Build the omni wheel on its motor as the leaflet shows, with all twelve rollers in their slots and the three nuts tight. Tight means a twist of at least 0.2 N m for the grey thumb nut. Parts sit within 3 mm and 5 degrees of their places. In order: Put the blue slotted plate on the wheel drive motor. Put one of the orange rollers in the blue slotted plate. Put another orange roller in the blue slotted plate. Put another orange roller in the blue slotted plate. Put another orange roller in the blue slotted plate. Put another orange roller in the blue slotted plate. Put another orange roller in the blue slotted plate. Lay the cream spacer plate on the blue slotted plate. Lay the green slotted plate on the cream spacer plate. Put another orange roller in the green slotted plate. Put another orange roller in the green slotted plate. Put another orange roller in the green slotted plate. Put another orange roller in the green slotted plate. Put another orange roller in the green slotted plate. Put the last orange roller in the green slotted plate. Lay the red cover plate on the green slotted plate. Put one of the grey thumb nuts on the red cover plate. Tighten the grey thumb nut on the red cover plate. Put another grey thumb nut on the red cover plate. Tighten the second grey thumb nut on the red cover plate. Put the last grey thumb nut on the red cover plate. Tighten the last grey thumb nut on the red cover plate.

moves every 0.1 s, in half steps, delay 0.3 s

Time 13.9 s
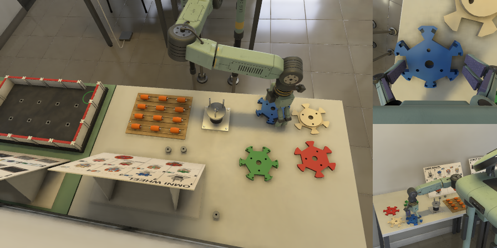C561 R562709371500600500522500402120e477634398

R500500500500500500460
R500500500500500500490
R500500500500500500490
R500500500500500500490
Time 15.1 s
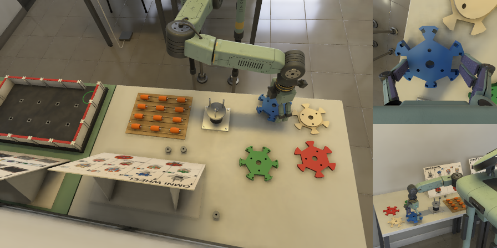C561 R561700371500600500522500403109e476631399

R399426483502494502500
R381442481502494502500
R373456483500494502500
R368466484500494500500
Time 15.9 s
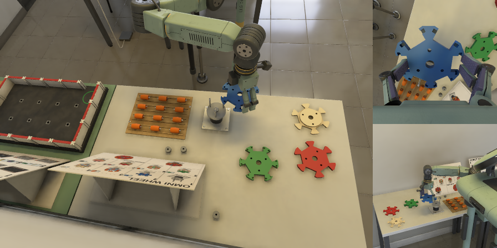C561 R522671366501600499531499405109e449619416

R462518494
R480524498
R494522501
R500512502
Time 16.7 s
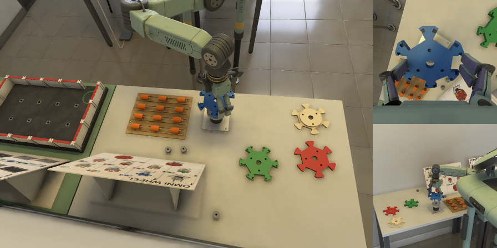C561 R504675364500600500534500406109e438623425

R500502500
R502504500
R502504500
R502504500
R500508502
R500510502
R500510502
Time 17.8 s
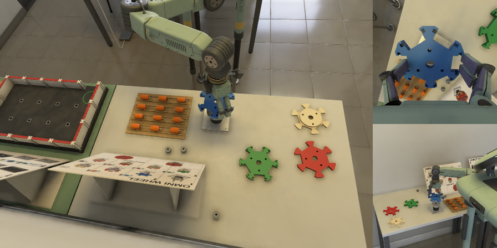C561 R504678365500600500534500406109e438624425

R500512500
R500512500
R500500500
hold
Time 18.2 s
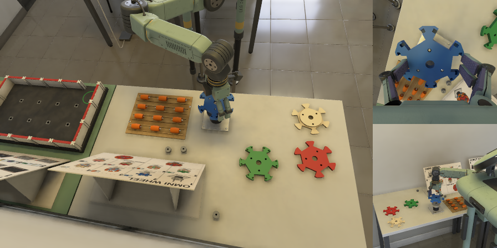C561 R504680365500600500534500406109e437625425

hold
hold
hold
hold
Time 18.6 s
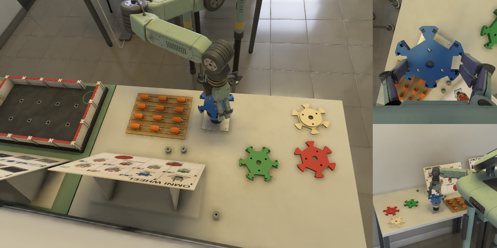C561 R504681365500600500534500406109e437625425

hold
R500502500
hold
R502502498
hold
R502504498
R500504500
R500506500
R500508500
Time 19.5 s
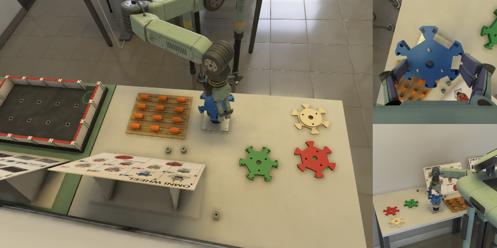C561 R504681365500600500535500406109e437625425

R500510500
R500510500
R500510500
R500510500
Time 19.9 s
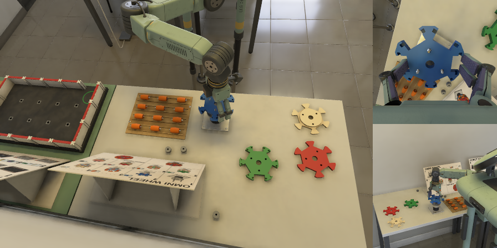C561 R504682365500600500535500406109e437626425

R500510500
R500510500
R500512500
R500512500
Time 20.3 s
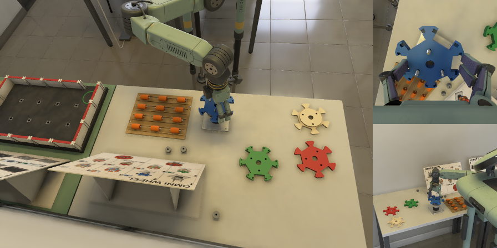C561 R504684365500600500534500406109e437627425

R500512500
R500510500
R500510500
R500510500
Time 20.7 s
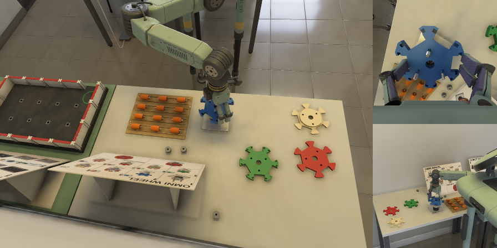C561 R504687365500600500534500406109e437628425

R500512500
R500512500
R500512500
R500510498
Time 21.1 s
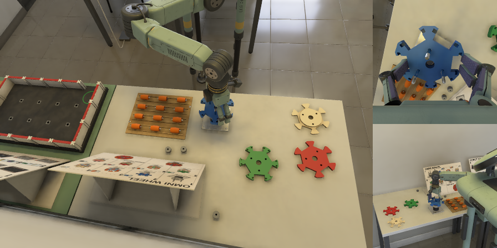C561 R504689365500600500534500406109e436629425

hold
hold
R500500500
hold
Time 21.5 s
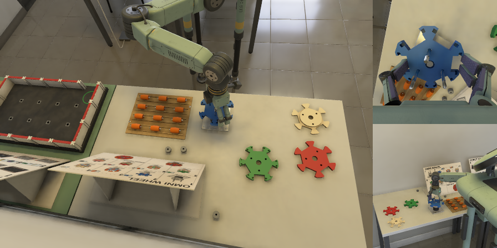C561 R504691365500600500535500406109e436630424

hold
hold
R500500500500500500514
hold
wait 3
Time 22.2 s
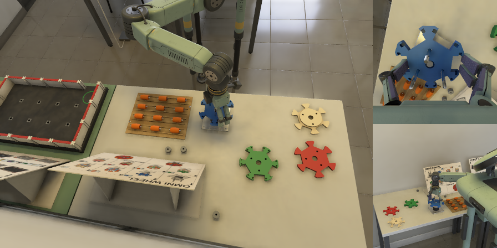C561 R504691365500600500535500406110e436630424

hold
R500496500
R500484500
R498462502
R493432505500506500500
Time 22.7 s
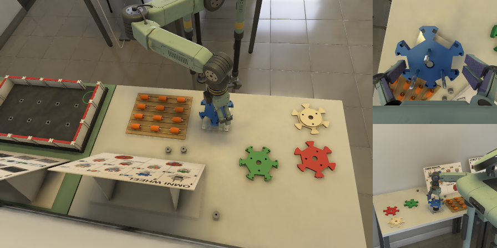C561 R504691365500600500534500406120e436630424

R483416513500514500460
R464424525500522500460
R441452539500528500460
R415496554500532500460
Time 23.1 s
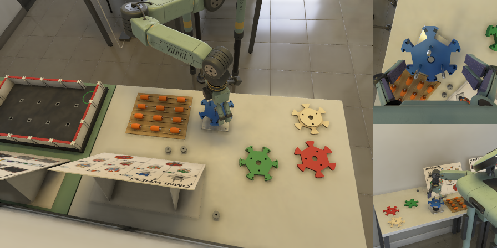C561 R504684365500600500533500406120e436627425

R404532566502532500460
R406556568502530500460
R415566564502530500460
R423570555502530500460
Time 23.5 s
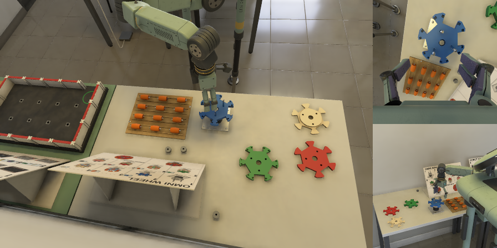C561 R492674372500600499515499401103e429621438

R434566543500526500460
R450562532500520500500
R473550521500510500500
R487538512502504500500
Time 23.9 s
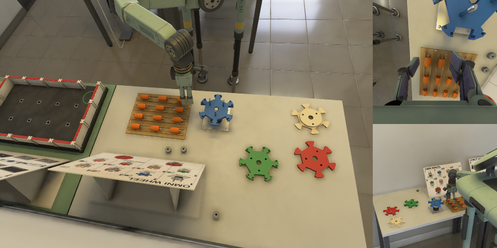C561 R474686385500600500493500400066e419627457

R497522503
R500510500
hold
hold
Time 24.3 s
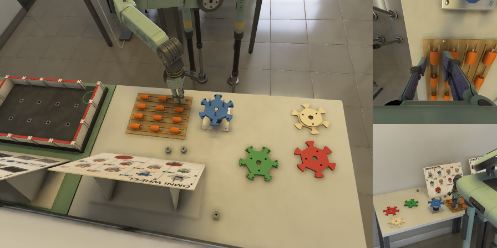C561 R467697390500600500484500401036e415632465

R498508500
R498516500
R498520502
R498518502
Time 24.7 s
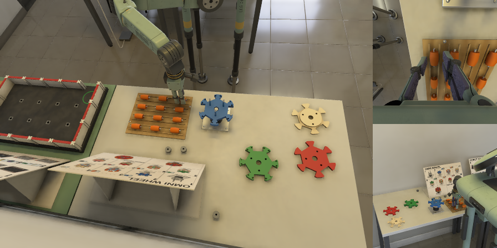C561 R467699390500600500484500401036e415633465

R498512502
R500506500500502500465
hold
R500500500500500500500
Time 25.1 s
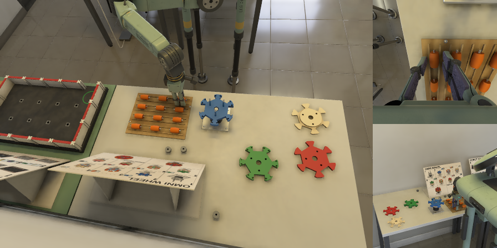C561 R466703391500600500484500401035e415635465

R500500500
hold
hold
hold
